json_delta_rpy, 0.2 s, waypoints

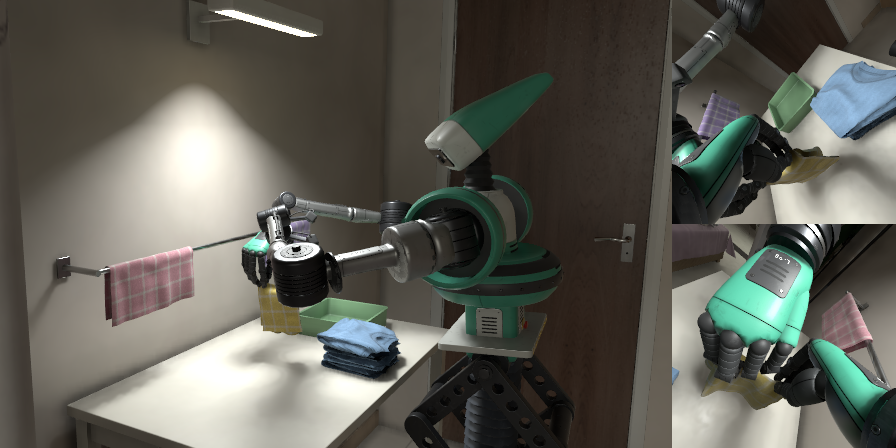R 557 40 1028, 1 3 -100, 9 100 3, 0, tips 15 38 125, 21 51 126, 3 48 126, -12 46 122, -28 49 109. L 474 44 1027, 22 -6 -97, 9 100 -4, 0, tips 17 -46 121, 20 -59 126, 4 -56 125, -13 -50 122, -27 -52 109. Base. Camera -242 1321 1414, 42 -90 -15, -91 -42 1

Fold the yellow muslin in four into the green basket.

{"right": {"position": {"x": -0.2, "y": -3.6, "z": 0.3}, "thumb": {"thumb_x": 6.0, "thumb_y": 38.8, "thumb_z": -21.4}, "index": {"index_x": -2.6, "index_y": -24.1, "index_z": -12.3}, "middle": {"middle_x": 2.7, "middle_y": -12.0, "middle_z": -7.1}, "little": {"little_x": 0.1, "little_y": 0.0, "little_z": 0.0}}, "left": {"position": {"x": -0.5, "y": -3.6, "z": 0.3}, "thumb": {"thumb_x": 2.7, "thumb_y": -27.2, "thumb_z": -16.1}, "index": {"index_x": -0.8, "index_y": 22.9, "index_z": -10.3}, "middle": {"middle_x": 0.6, "middle_y": 10.7, "middle_z": -5.2}, "ring": {"ring_x": 0.0, "ring_y": -0.7, "ring_z": 0.0}, "little": {"little_x": -0.1, "little_y": -0.4, "little_z": 0.0}}}
